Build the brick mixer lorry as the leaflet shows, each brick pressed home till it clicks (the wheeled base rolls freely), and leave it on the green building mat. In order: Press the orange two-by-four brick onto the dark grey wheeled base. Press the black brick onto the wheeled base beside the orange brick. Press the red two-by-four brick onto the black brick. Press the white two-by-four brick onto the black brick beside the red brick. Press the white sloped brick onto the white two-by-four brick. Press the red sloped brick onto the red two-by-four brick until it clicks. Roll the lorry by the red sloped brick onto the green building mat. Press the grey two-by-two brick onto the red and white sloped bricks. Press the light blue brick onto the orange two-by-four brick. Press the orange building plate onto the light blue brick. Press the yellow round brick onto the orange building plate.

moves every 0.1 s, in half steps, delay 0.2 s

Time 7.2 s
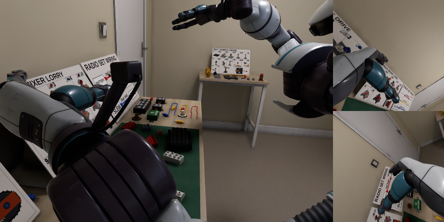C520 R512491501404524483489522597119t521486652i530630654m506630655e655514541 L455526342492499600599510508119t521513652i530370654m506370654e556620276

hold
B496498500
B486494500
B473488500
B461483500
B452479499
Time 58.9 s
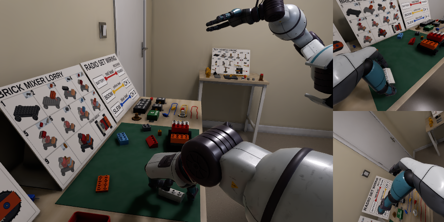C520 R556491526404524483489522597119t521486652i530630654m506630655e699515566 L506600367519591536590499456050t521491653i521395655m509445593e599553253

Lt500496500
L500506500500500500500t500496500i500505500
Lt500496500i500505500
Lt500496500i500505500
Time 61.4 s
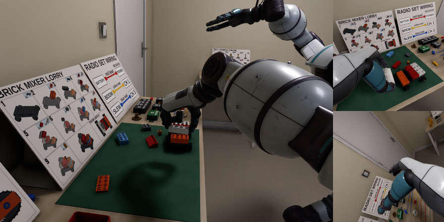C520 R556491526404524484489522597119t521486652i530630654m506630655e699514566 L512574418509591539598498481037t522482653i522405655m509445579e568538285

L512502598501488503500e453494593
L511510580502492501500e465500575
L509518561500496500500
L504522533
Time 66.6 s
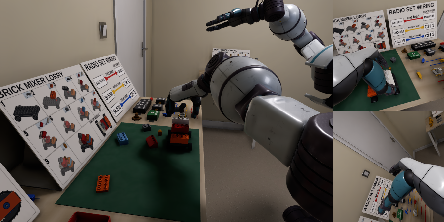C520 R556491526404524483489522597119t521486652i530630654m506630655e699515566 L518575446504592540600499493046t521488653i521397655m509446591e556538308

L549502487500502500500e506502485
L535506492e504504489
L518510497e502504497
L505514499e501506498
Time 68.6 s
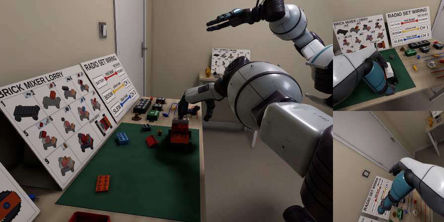C520 R556491526404524483489522597119t521486652i530630654m506630655e699515566 L528577444499591542599505491055t521495653i520391655m509446592e558541303

L491470499498502496500
L473468495489512498500i501502500
L454474492481524501500i502507501
L445484491475534504500i502507501
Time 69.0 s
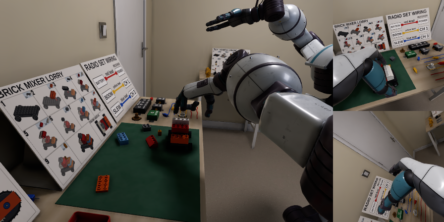C520 R556491526404524483489522597119t521486652i530630654m506630655e699515566 L525572443501592538599504488065t521498653i519379653m509446592e558535304

L441494491471540506500i501505501e496456514
L442500492469544510500
L445500491470544512500
L448506490471542513500
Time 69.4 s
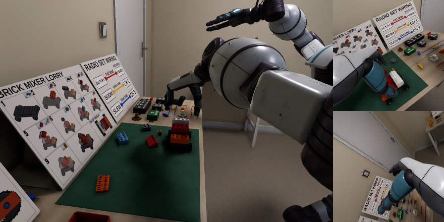C520 R556491526404524484489522597119t521486652i530630654m506630655e699514566 L513570440505599517591503459061t521498653i521387655m509446592e557527307

L448508490472542516500
L449514491474542520500e495488516
L452518491475544523500e496488514
L456524488477544524500e498498508
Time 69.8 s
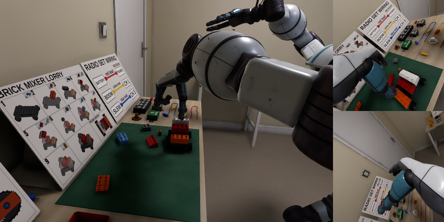C520 R556491526404524484489522597119t521486652i530630654m506630655e699515566 L499573437492599493569501428061t521498653i521387655m509446592e556523312

L459532490480542526500e498508503
L468540491482540527500
L478546494486536524500
L486550496491528520500
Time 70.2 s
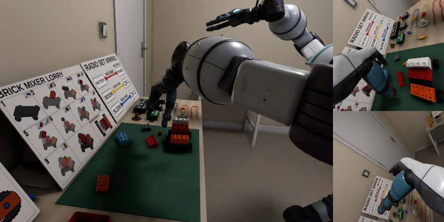C520 R556491526404524484489522597119t521486652i530630654m506630655e699514566 L491579435473595485546499411061t521498653i521387655m509446592e555524312

L493552496495518513500
L497544498499510506500e500518496
L498534499e500516496
L500520500e500510500
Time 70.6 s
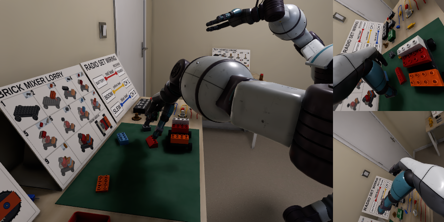C520 R556491526404524484489522597119t521486652i530630654m506630655e699514566 L488590435460591486532499405061t521498653i521387655m509446592e555529311

L500508500e500506500
hold
hold
hold
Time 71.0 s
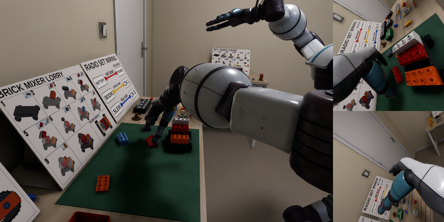C520 R556491526404524483489522597119t521486652i530630654m506630655e699514566 L489592435460591486532500405061t521498653i521387655m509446592e555531311

L500500500
L500504500499500502500t500498500
L500516500t500494500i500504500
L500526500
L500530500t500495500i500504500
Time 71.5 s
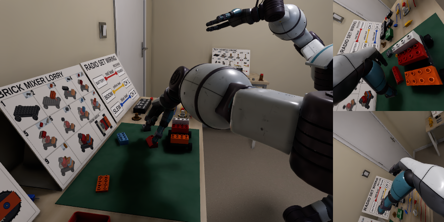C520 R556491526404524484489522597119t521486652i530630654m506630655e699514566 L488593435460590486532500405060t521497653i521387655m509446592e555532311

L500528500t500495500i500504500
L500522500t500495500
L500516500t500495500i500504500
Lt500495500i500504500
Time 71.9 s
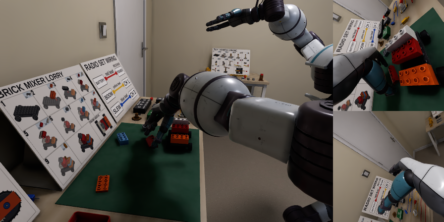C520 R556491526404524484489522597119t521486652i530630654m506630655e699514566 L488599435460590486532499405049t521489653i521394655m509446592e555536311

Lt500496500i500504500
Lt500496500i500504500
Lt500496500i500504500
Lt500496500i500505500
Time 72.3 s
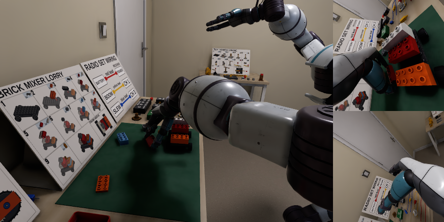C520 R556491526404524484489522597119t521486652i530630654m506630655e699514566 L488600435460590486532500405040t521483653i521398655m509446592e555536311

Lt501496500i501505500
Lt501501500i501500500
L498500499t501490499i502511499m500500499
L500496500t502477497i503523497m500500496
L500486500500498500500t502467493i504533493
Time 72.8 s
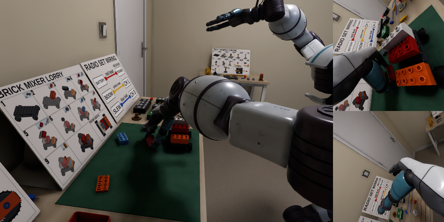C520 R556491526404524484489522597119t521486652i530630654m506630655e699514566 L488600435460590486532500405038t521481653i521401655m509446592e555536311

L500472500500496500500m500500496e500476500
L502456501500486500500t503466492i505534493m500500496
L505446503500472500500m500500496
L510444506500460500500m500500496
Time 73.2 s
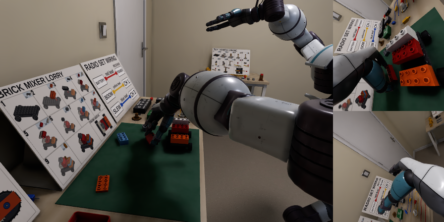C520 R556491526404524484489522597119t521486652i530630654m506630655e699515566 L489593434461590483540500408035t521479653i521402655m509446586e555532311

L517444507500452500500e490458541
L524448510500448500500m500500496e490452550
L530450508500448500500
L540460507498448499500
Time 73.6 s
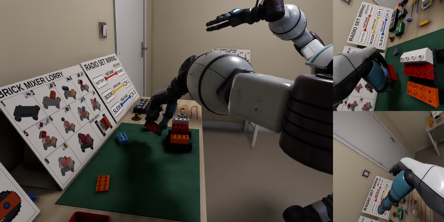C520 R556491526404524484489522597119t521486652i530630654m506630655e699514566 L492582435469591472566500425035t521479653i522402655m509446582e553524319

L546468508497446501500m500499498
L551476509497446501500e491470567
L552482510497448501500e493474563
L551492509498452499500e493486563
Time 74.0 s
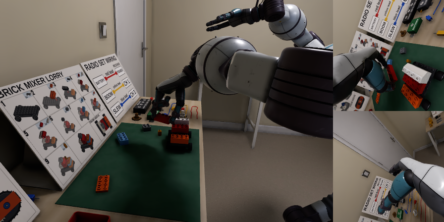C520 R556491526404524484489522597119t521486652i530630654m506630655e699514566 L502575436482591462590500456035t521479653i522402655m509445579e552518330

L547500507498458499500e494492557
L541510505497468498500e499480546
L535516504497478498500e502470536
L521522503498488499500e501484522
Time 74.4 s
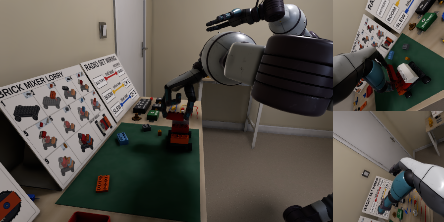C520 R556491526404524484489522597119t521486652i530630654m506630655e699514566 L513575437495591458599499486035t521479653i522402655m509445579e551515341

L509524501e499500509
L500516500500498500500
hold
L500502500
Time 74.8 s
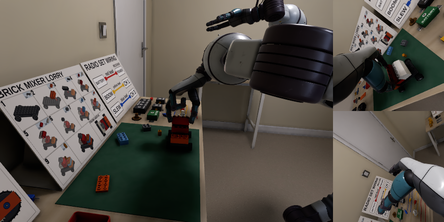C520 R556491526404524484489522597119t521486652i530630654m506630655e699514566 L515579437497590457600499492035t521479653i522402655m509445579e551513344

hold
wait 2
L500504504
L500508507
L501508505
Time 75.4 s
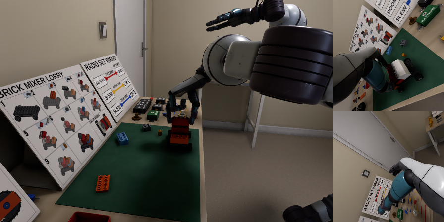C520 R556491526404524484489522597119t521486652i530630654m506630655e699514566 L516580438497590457600499491035t521479653i522402655m509445579e551513344

L500506500
L500506500
hold
L500502500
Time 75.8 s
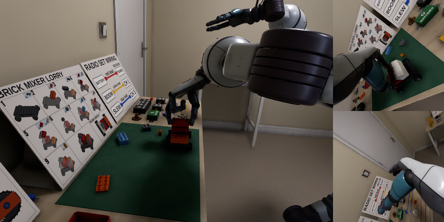C520 R556491526404524483489522597119t521486652i530630654m506630655e699514566 L516581438497590457600499491035t521479653i522402655m509445579e551514345

hold
hold
L500498500
L500496500
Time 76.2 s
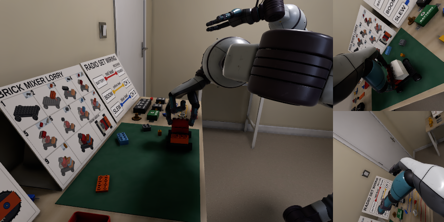C520 R556491526404524484489522597119t521486652i530630654m506630655e699514566 L516581438497590457600499491035t521479653i522402655m509445579e551514345

L500494500
hold
L502502501
hold
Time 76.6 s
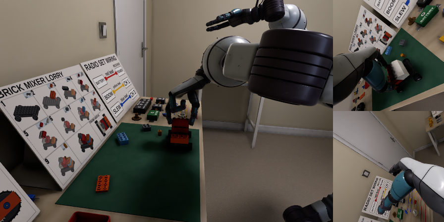C520 R556491526404524484489522597119t521486652i530630654m506630655e699514566 L516580438497590457600499491035t521479653i522402655m509445579e551514345

L499506502
hold
L500504500
hold
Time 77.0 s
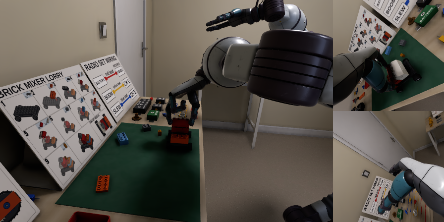C520 R556491526404524484489522597119t521486652i530630654m506630655e699514566 L516581438497590457600499492035t522479653i522402655m509445579e551515345

hold
L500506500
L500510500
L500514500
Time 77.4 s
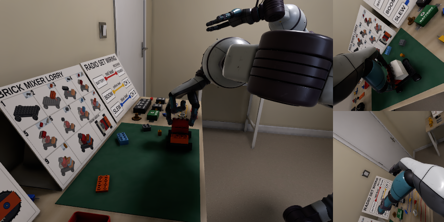C520 R556491526404524484489522597119t521486652i530630654m506630655e699514566 L516581438497590457600499492035t521479653i522402655m509445579e551515345

L499518497
L499520497
L499522497
L498522499
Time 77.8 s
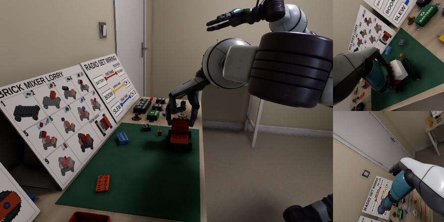C520 R556491526404524484489522597119t521486652i530630654m506630655e699514566 L516582438497590458600499492035t520479653i521402654m509445579e550516345

L498520499499500497500
hold
L499520497
L499518497t503475496i504526496
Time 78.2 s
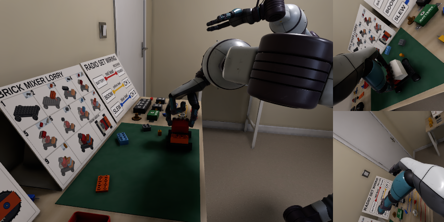C520 R557491526404524484489522597119t521486652i530630654m506630655e699514566 L516583438498591458600499492035t519479653i521402654m509445579e550516345

L501514498500500500500t501492499i501509499
L500508500t500501500i500500501
L500504500i500500501
L500498500t501501500i501500500
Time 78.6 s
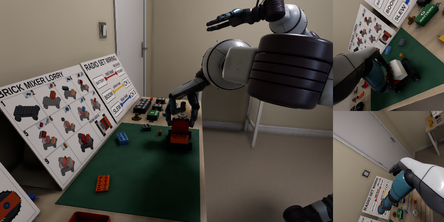C520 R556491526404524484489522597119t521486652i530630654m506630655e699514566 L516583438497591458600500493037t519480653i521400655m509445579e550516345

Li500500499
L500496500t501502500i500498499
Lt501508500i500494500m500501504
L500496500m500501508
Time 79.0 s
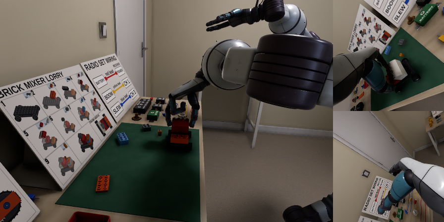C520 R556491526404524484489522597119t521486652i530630654m506630655e699514566 L516583438497591458600499492040t520482653i521398654m509445579e550516345

L500486500t501504500i500498500m500502509e503484499
L502474501i500502500m500500508
L503464502i500503500m500499506
L511462502e510456503
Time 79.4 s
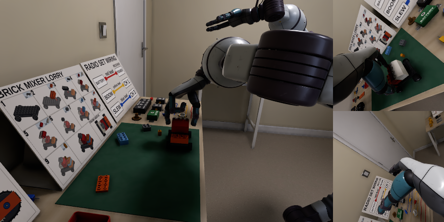C520 R556491526404524484489522597119t521486652i530630654m506630655e699514566 L516578438497591458600499492047t521488653i521395655m509446590e551513345

L531476502500502500500e513442505
L550492506e509464505
L546502504498502499500e501494505
L533504503e500500504
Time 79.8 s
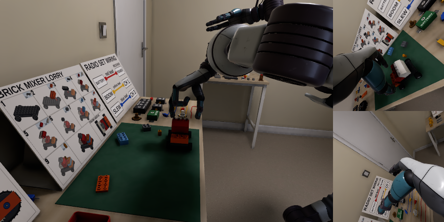C520 R556491526404524483489522597119t521486652i530630654m506630655e699515566 L524574439496591458600500491047t521488653i521397655m509445592e553505346

L517510503e499502502
L504512500
L500512500
L500514500
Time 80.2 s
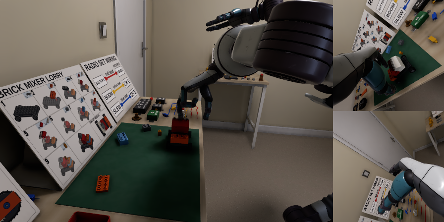C520 R556491526404524483489522597119t521486652i530630654m506630655e699514566 L527576439497590457600499491047t521488653i521397655m509445592e553505346

L500514500
L500516500
L500516500
L501514498
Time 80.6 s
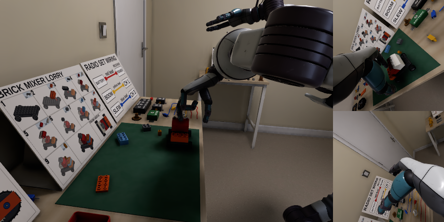C520 R556491526404524484489522597119t521486652i530630654m506630655e699514566 L527579439497590457600499491046t521488653i521397655m509445592e552507347

L501508498
hold
hold
L500496500
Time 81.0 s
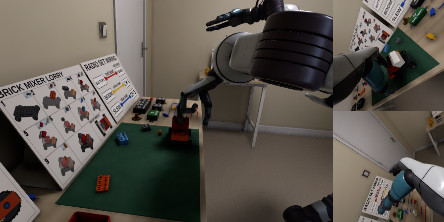C520 R556491526404524484489522597119t521486652i530630654m506630655e699514566 L527581439497590457600499491046t521488653i521397655m509445592e552508347

L501492503
L502476520
L502464536e505478535
L502478529
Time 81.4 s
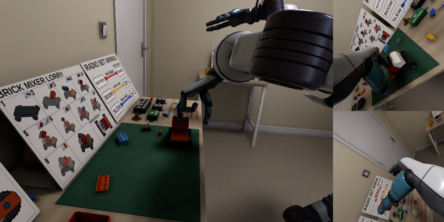C520 R556491526404524484489522597119t521486652i530630654m506630655e699514566 L527578441497590457600499491046t521488653i521397655m509445592e552507348

L500500512
L498514499
L498516496
L499516497
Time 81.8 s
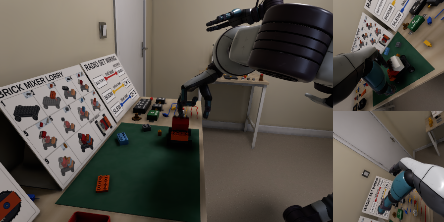C520 R556491526404524483489522597119t521486652i530630654m506630655e699514566 L527577444497590457600499491046t521488653i521397655m509445592e552506352

L500516500
L500516500
L500516500
hold
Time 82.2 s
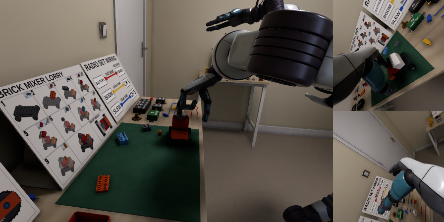C520 R556491526404524484489522597119t521486652i530630654m506630655e699514566 L527580444497590457600499491046t521488653i521397655m509445592e552508352

hold
hold
hold
L500498500
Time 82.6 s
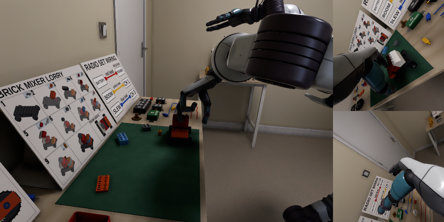C520 R556491526404524484489522597119t521486652i530630654m506630655e699514566 L527581444497590457600499491046t521488653i521397655m509445592e552509352

L500492504
L502474524
L505460540e507476539
Re503498499 L505476531
L502498513
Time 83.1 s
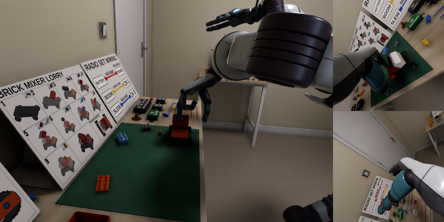C520 R556491526404524484489522597119t521486652i530630654m506630655e699515566 L527576449497590457600499491046t521488653i521397655m509445592e553506356

L498510499
L499516497
L500514500
L500514500
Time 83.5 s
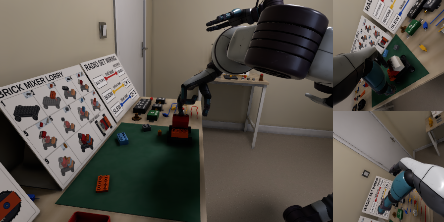C520 R556491526404524484489522597119t521486652i530630654m506630655e699514566 L528577450497590457600499491046t521488653i521397655m509445592e553506357

L500514500
L500514500
L500514500
L498512499
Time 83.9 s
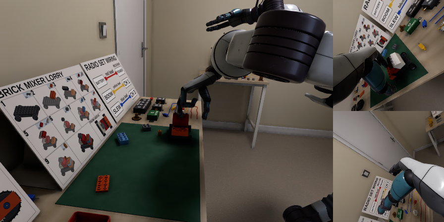C520 R556491526404524484489522597119t521486652i530630654m506630655e699514566 L528580450497590457600499491046t521488653i521397655m509445592e552508358

hold
L500502500
hold
hold
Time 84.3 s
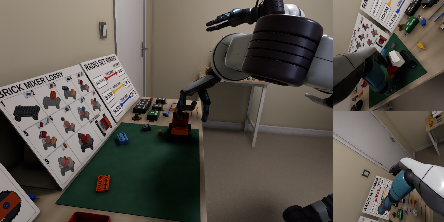C520 R556491526404524484489522597119t521486652i530630654m506630655e699514566 L528582450497590457600499491046t521488653i521397655m509445592e552509358

L500496500t500503500i500496500
L500490500t500506500i500493500
L500478500
L500464500
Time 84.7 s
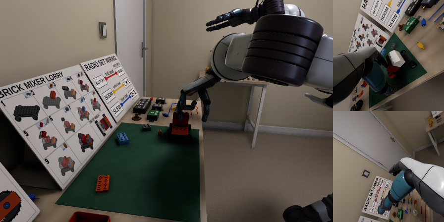C520 R556491526404524484489522597119t521486652i530630654m506630655e699514566 L528580450497590457600499491053t521492653i521392655m509445592e552509357

L500442500
L500430500t501501500e511460497
L500452500
hold
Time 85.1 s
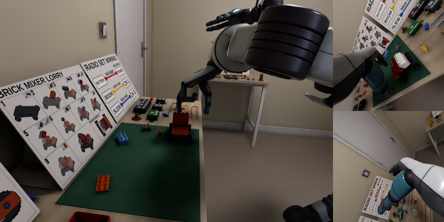C520 R556491526404524484489522597119t521486652i530630654m506630655e699514566 L527569450497590457600499491056t521494653i521390655m509445592e554503357

L498508499
L498520499
L500518500
L500508500
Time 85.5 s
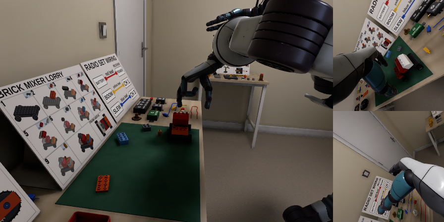C520 R556491526404524484489522597119t521486652i530630654m506630655e699515566 L527570450497590457600499491056t522494653i521390655m509445592e554503357

L500502500
hold
hold
L500498500t500497500i501501500
L500498504t500493500i501505500
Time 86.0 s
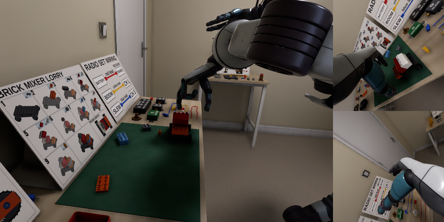C520 R556491526404524484489522597119t521486652i530630654m506630655e699515566 L527570450497590457600499491056t522494653i521390655m509445592e553503357

L502514524i500505500
L505534542i500505500
L504534533t500494500i500505500
L500520512t500499500i500501500
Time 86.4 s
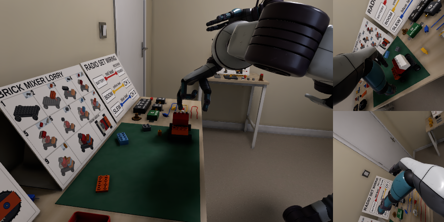C520 R556491526404524484489522597119t521486652i530630654m506630655e699514566 L528575456497590457600499491046t522487653i522396655m509445592e553506362

L500512500e500500500
L500512496
L501514498
L500514500
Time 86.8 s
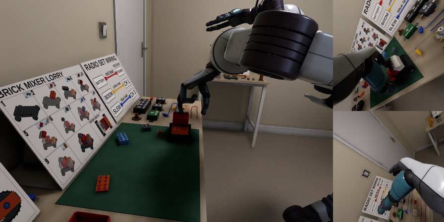C520 R556491526404524484489522597119t521486652i530630654m506630655e699514566 L528578456497590457600499491045t522486653i522397655m509445592e553507363

L500514500
L498514499
hold
hold
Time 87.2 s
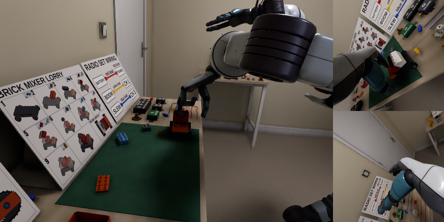C520 R556491526404524483489522597119t521486652i530630654m506630655e699514566 L528581456497590457600499491045t522486653i521396655m509445592e553509363

hold
hold
L500502500
hold
